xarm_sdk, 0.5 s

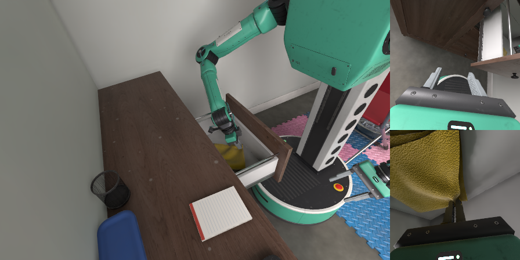R 401 -96 613, -35 23 -91, -53 -85 -1, 5. L 245 297 679, 58 -34 -74, -1 -91 42, 66. Camera 782 423 1342, -22 -70 -68, -91 40 -12
right.set_servo_cartesian([401.2, -96.1, 612.9, -179.4, 24.5, -31.7])
right.set_gripper_position(38)
left.set_servo_cartesian([245.3, 297.1, 679.1, 150.7, -31.8, 16.0])
left.set_gripper_position(511)

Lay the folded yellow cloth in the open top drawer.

right.set_servo_cartesian([401.4, -96.2, 612.7, -179.6, 24.2, -31.8])
right.set_gripper_position(200)
left.set_servo_cartesian([244.8, 296.9, 679.2, 150.8, -31.8, 16.0])
